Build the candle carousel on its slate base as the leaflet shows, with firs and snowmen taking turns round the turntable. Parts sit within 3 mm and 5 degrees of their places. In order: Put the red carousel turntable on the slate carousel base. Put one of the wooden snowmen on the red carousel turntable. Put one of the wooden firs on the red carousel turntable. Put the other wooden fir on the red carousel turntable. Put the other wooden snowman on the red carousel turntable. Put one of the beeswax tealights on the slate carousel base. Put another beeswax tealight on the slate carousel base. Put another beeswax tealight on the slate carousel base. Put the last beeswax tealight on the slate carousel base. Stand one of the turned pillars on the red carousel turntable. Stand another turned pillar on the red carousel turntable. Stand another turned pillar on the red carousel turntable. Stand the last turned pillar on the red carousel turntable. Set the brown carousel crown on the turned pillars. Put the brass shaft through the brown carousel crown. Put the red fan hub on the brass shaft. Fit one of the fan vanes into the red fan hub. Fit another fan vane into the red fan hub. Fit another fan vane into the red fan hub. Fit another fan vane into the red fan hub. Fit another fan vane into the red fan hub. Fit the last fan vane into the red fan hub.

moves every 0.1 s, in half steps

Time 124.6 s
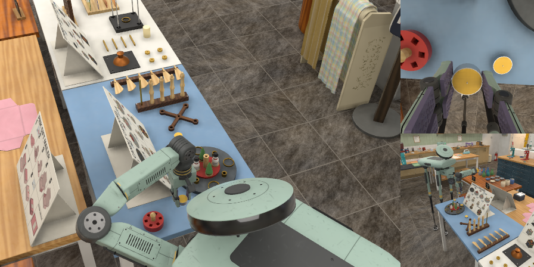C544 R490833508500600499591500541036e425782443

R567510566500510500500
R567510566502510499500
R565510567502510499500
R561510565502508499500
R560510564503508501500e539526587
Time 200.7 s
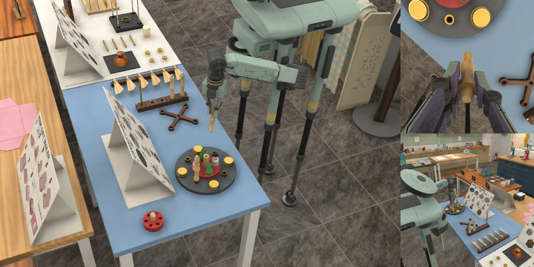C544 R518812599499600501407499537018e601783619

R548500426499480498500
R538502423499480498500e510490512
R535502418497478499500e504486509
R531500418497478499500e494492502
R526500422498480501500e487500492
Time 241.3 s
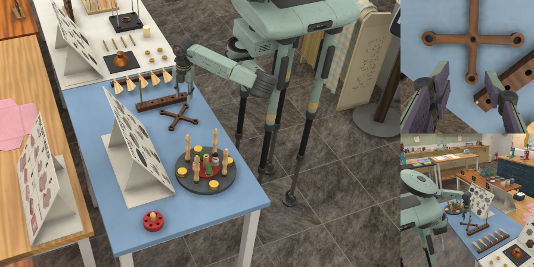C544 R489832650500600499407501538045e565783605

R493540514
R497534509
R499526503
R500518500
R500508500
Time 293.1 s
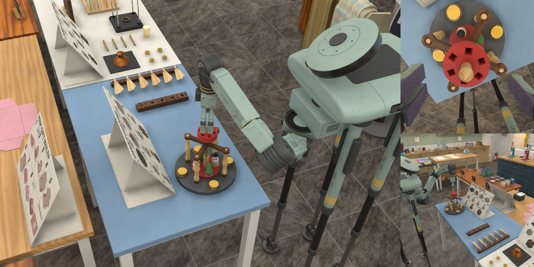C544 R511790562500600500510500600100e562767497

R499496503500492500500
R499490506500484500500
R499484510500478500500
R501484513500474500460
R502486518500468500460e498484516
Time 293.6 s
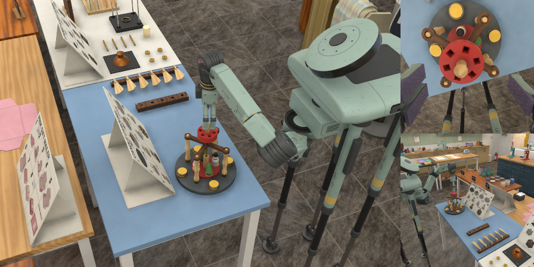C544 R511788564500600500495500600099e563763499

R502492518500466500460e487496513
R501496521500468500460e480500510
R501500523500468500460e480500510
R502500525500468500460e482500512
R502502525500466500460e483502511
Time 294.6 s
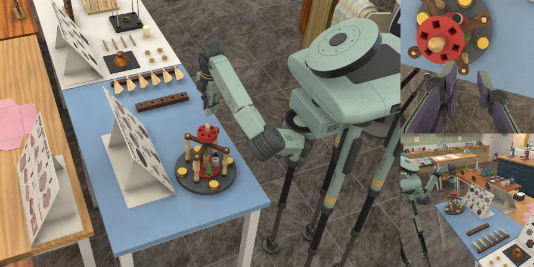C544 R512787576500600499437501577026e554762505

R502500525500466500500e483502514
R502500525500466500500e484500513
R501502523501468502500e484500513
R501502523501468502500e484502513
R502502525500466500500e483502514
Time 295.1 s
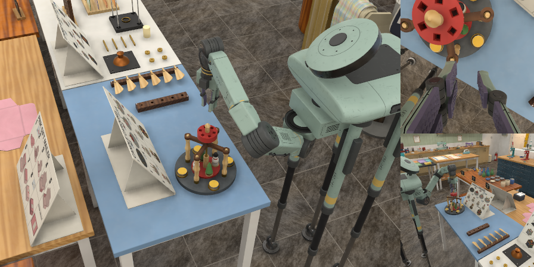C544 R512787583500600499416500555026e550762509

R502502525500466500500e484500515
R502502525500466500500e484500515
R502502525500468500500e484502515
R502502525502468499500e484502515
R500502526501466502500e484502515
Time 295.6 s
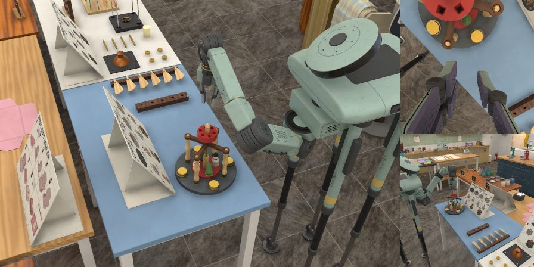C544 R513788589500600499405500530026e546762513

R500502526501466502500e484502515
R501502523500470500500e484500515
R502500518500474500500e487500513
R501500513500480500500e492500510
R502500511500486500500e494502509
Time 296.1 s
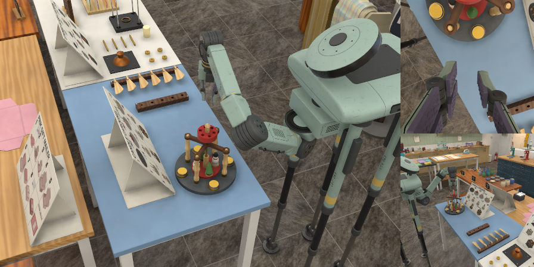C544 R513788594500600499400500504026e542762517

R502500506500492500500
hold
R500498500
hold
hold
B500499501
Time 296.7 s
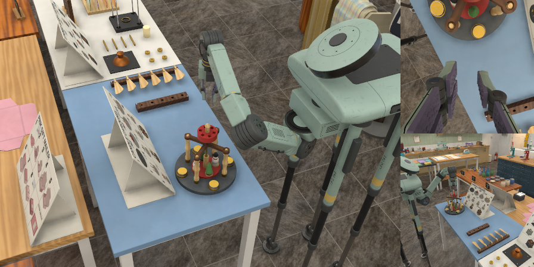C544 R513788595500600499400500501026e542762517

B499496502
B498493503
B497490505
B497487507
B496484508
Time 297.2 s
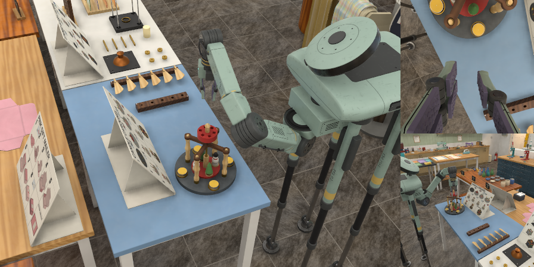C544 R513788597500600499400500500026e543762520

B495481509
B494478511
B494475513
B494473513
B493471514
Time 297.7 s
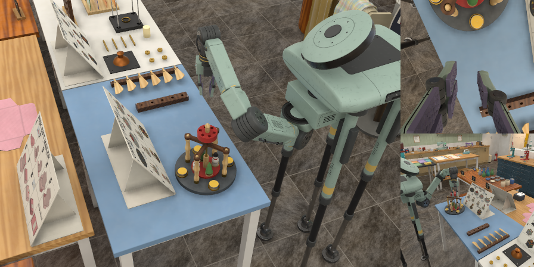C544 R511788603500600499400500496026e544762527

B492469516
B492467517
B491464518
B491462519
B490461520
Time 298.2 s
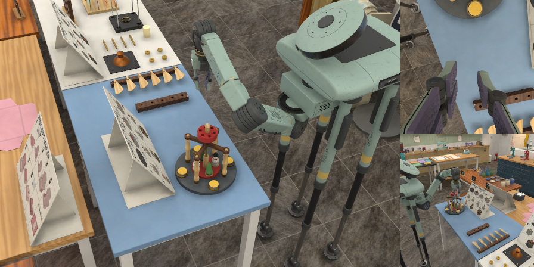C544 R507788613500600499401500490026e545762539

B490459521
B490457522
B490455522
B489454523
B488453523
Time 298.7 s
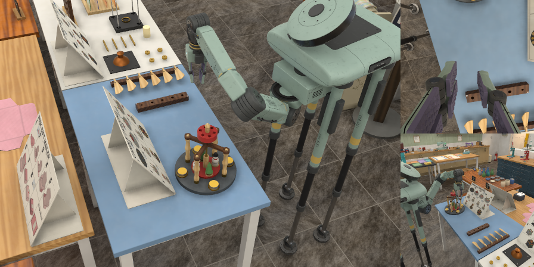C544 R501788624500600499402500482026e545762553

B488454524
B489453524
B489452524
B489451524
B488451524
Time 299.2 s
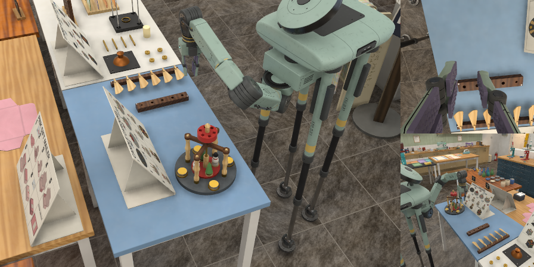C544 R495788636500600499404500474026e544762569

B488452525
B488453524
B489452524
B489453523
B489455523
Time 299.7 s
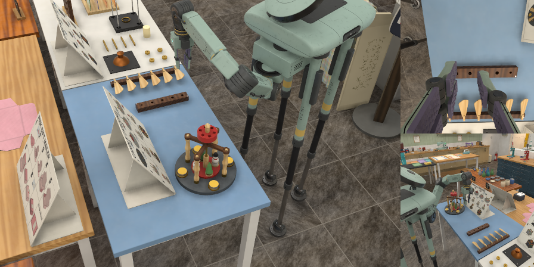C544 R487788647500600499406500465026e541762585

B489456522
B490457521
B490458521
B491461520
B491462519
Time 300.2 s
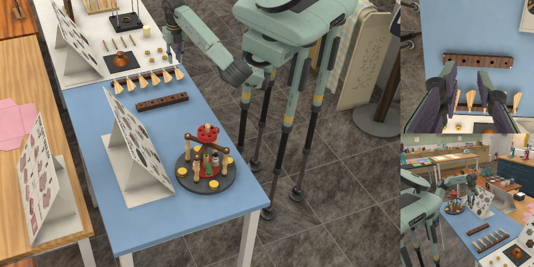C544 R479788657500600499409500458026e538762599

B491464518
B491466517
B492469516
B493471515
B494473514
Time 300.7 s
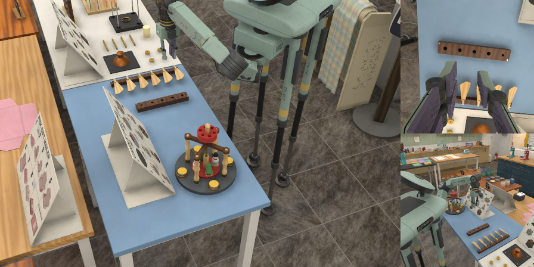C544 R472788664500600499412500453026e535762610

B494475512
B494478511
B495481510
B496484508
B497487507
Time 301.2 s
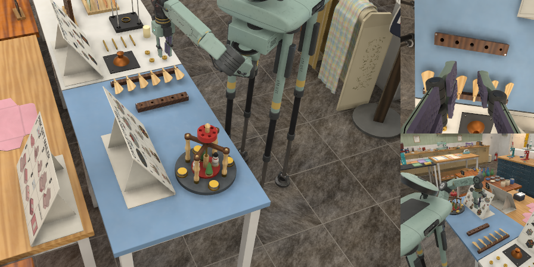C544 R468788668500600499414500449026e532762617

B497490505
B498493504
B499496502
hold
hold
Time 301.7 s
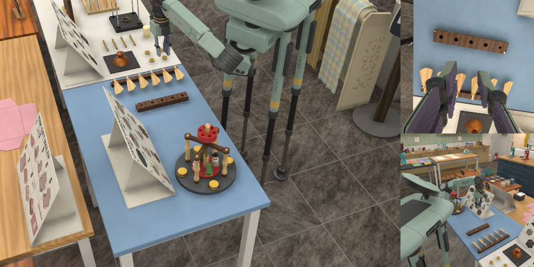C544 R466788669500600499414500448026e532762619

hold
hold
R503512515
R506524534e480518494
R508538552503500501500e463530491
R507546562e461528494
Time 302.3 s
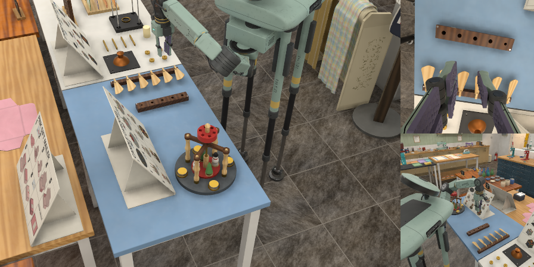C544 R467792675500600500414500448026e528765618

R510554570503500501500e450536497
R511554572503502501500e453530502
R512552573506502501500e462516508
R512550571e457520511
R513550575504500502500e445530514
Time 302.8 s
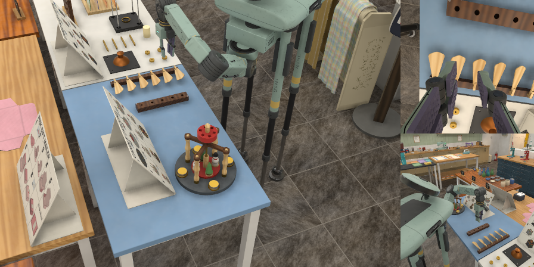C544 R470805692499600502414500449026e516771619

R512552573e445524519
R514554574504500500500e440530522
R515552571504500500500e441532524
R516552566e452520526
R517550560e451522527
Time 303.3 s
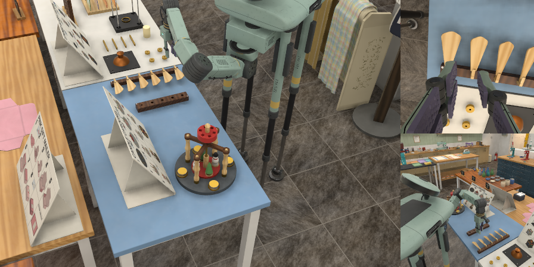C544 R474820712499600505414501449026e502778626

R518548553501500502500e448536526
R516548547e457532525
R513548539e473518520
R510544530e481508515
R509542521
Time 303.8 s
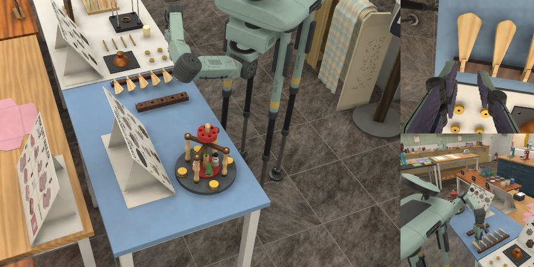C544 R478832724498600505414501449026e492783632

R506538513
R504532507
R501526502
R500518500
R500514500
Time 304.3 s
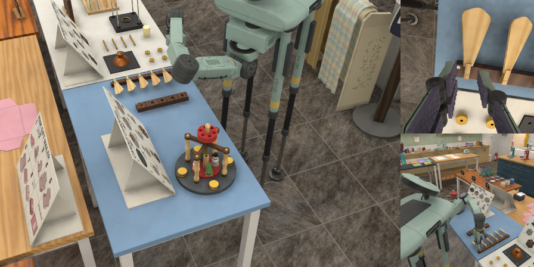C544 R479840726498600505414501449026e490785633

hold
hold
hold
R500504500500500500497
R500510500
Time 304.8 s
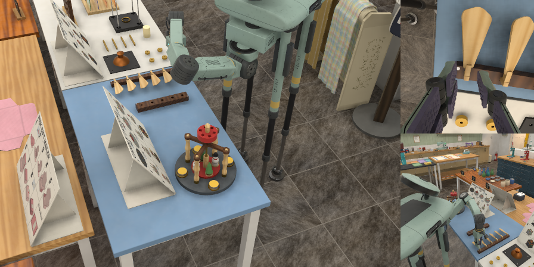C544 R479841726498600505414501449026e490786633

R500516500500498500500
R500518500
R498518501498498501500
R499516503498498501500
R501514502
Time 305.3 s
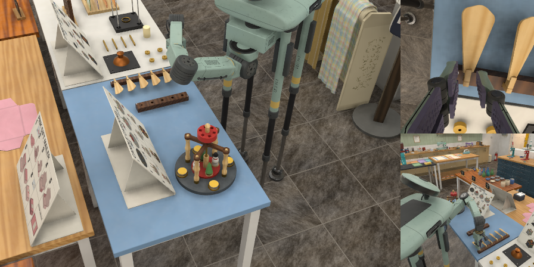C544 R479846726498600504415500447023e489787634

R500512500
R500510500
R500506500
R500504500
hold
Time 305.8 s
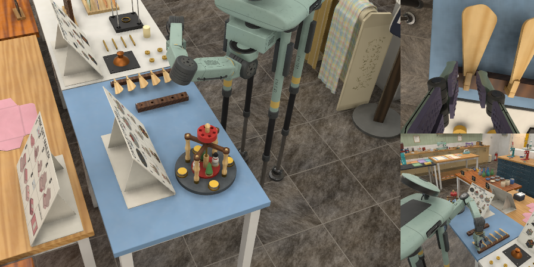C544 R479848726498600504415500447023e489787634

hold
hold
R500500500500500500485
hold
hold
hold
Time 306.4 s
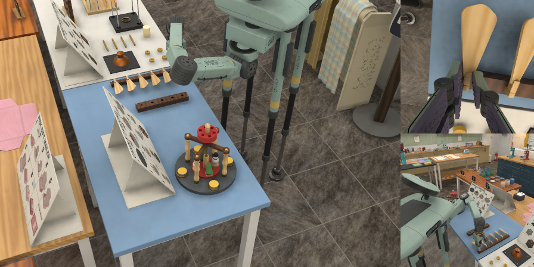C544 R479848726498600504415500447012e489787634

hold
hold
R500500500500500500496
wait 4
R500494500
R500488500
R500484500
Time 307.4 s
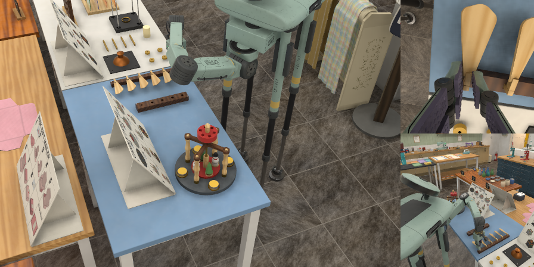C544 R479846726498600504415500447012e489787634

R500482500
R500482500
R500482500
R500482500
R499484498
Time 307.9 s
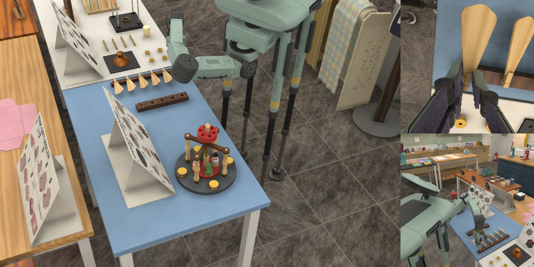C544 R479842726497600504415500447012e490785634

R499488498
R500492500
hold
R500498500
hold
hold
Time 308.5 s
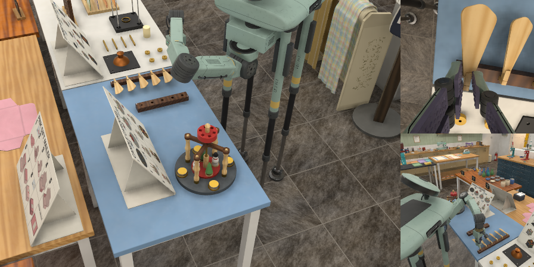C544 R478840726498600504415500447012e490784634

R500484493
R501466483
R503450475
R502440470
R502434466e525490479
